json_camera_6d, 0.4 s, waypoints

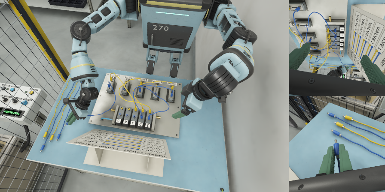R -409 139 880, -62 72 30, -60 -69 40, 11. L 143 30 643, -36 35 86, -40 78 -48, 110. Base. Camera 911, 1 -51 -86
{"right": {"position": [-0.409, 0.139, 0.880], "rotation": [-0.496, -0.068, -0.866, -0.605, -0.688, 0.401], "gripper": 0.011}, "left": {"position": [0.143, 0.030, 0.643], "rotation": [0.843, 0.519, 0.142, -0.398, 0.779, -0.485], "gripper": 0.110}, "base": [0.000, 0.000, 0.000]}

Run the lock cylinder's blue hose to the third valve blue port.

{"right": {"position": [-0.334, 0.023, 0.793], "rotation": [-0.767, 0.149, -0.624, -0.498, -0.751, 0.433], "gripper": 0.000}, "left": {"position": [0.142, 0.030, 0.644], "rotation": [0.843, 0.519, 0.142, -0.398, 0.779, -0.484], "gripper": 0.110}, "base": [0.000, 0.000, 0.000]}
